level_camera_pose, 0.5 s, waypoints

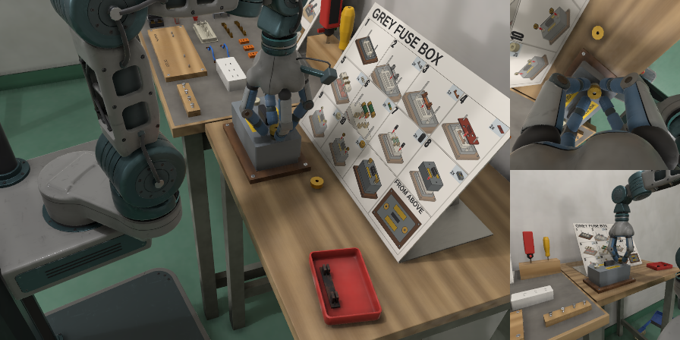R 40 529 742, 0 100 0, -97 0 -23, 30, tips 0 -24 157, 25 0 157, 0 24 157, -24 0 157. Base. Camera 633, 0 65 76, 100 0 0
R510632435500600500403500477030t500500500i500500500m500500500r500500500 B500500500

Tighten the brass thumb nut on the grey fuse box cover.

R510633435500600500406500465030
